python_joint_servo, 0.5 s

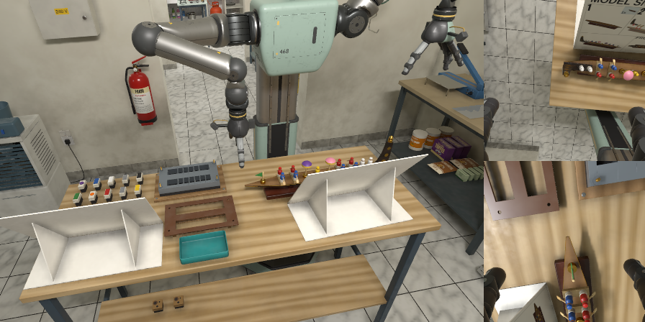R joints 106 63 -121 136 -73 -7 -14, 352 -285 223, 0 0 -100, -100 10 0, 120, tips 0 -70 145, 23 102 129, 0 68 147, -23 102 129. L joints -7 141 17 121 -61 45 -125, 419 342 496, 0 0 -100, 0 -100 0, 126, tips 0 76 145, 23 -102 129, 0 -74 147, -23 -102 129. Torso joints 912. Base. Camera 1271 -446 850, -80 15 -58, 20 98 -3
right.servo_j([1.846, 1.103, -2.118, 2.381, -1.270, -0.131, -0.249])
right.gripper.move(0.120)
right.move_thumb(0.000, -0.070, 0.145)
right.move_index(0.023, 0.102, 0.129)
right.move_middle(0.000, 0.068, 0.147)
right.move_ring(-0.023, 0.102, 0.129)
left.servo_j([-0.119, 2.470, 0.305, 2.114, -1.071, 0.779, -2.186])
left.gripper.move(0.126)
left.move_thumb(0.000, 0.076, 0.145)
left.move_index(0.023, -0.102, 0.129)
left.move_middle(0.000, -0.074, 0.147)
left.move_ring(-0.023, -0.102, 0.129)
torso.move(0.912)
base.move(0.000, 0.000, 0.000)

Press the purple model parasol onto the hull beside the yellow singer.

finish()
